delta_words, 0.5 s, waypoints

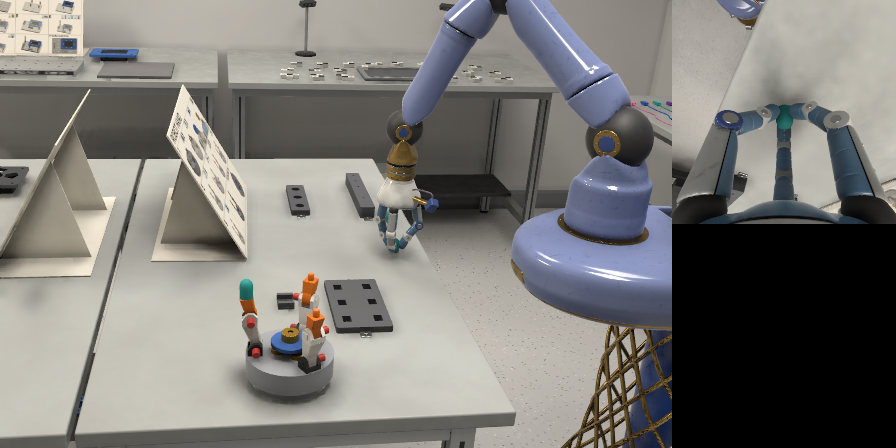R 155 679 1516, 0 100 0, -98 0 -21, 14, tips 0 -14 146, 13 8 146, -13 7 146. Base. Camera 1526, 2 39 92, 100 -4 0

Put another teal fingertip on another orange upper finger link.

R left 18 up 81 near 56 close 13t500514493i482489489m519490488 B499500500
